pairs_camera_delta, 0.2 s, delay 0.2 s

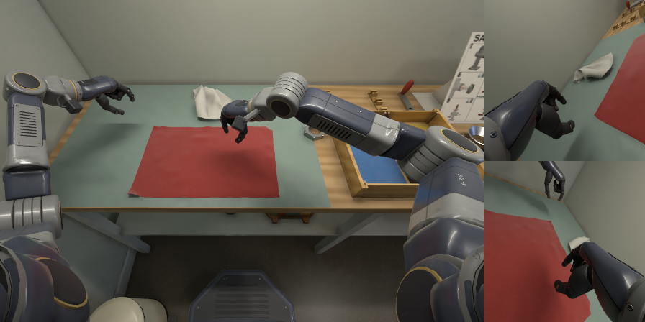R -29 -79 604, -14 55 82, -70 -64 31, 20, tips 15 22 124, 15 71 125, 6 43 74, -10 40 66, -21 39 60. L -382 -185 673, 20 31 93, -54 83 -16, 24, tips 15 -20 124, 15 -74 126, 7 -43 74, -10 -40 66, -21 -39 59. Base. Head 0 55. Camera 1429, 0 -57 -82

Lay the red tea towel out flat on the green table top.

R: position x=+66 y=-31 z=+40 rotation rx=+0.7 ry=-4.5 rz=-15.6 grip=-1 thumb thumb_x=+0 thumb_y=+1 thumb_z=+1 index index_x=+0 index_y=+0 index_z=+0 middle middle_x=+1 middle_y=+0 middle_z=+0 ring ring_x=+0 ring_y=+0 ring_z=+1 little little_x=+0 little_y=+1 little_z=+0 | L: position x=+0 y=+0 z=+0 thumb thumb_x=+0 thumb_y=+0 thumb_z=+0 index index_x=+0 index_y=+1 index_z=+0 middle middle_x=+0 middle_y=+0 middle_z=-1 ring ring_x=+0 ring_y=+0 ring_z=-1 little little_x=+0 little_y=+0 little_z=+0 | base forward=+0 left=+0 turn_left=+0.0
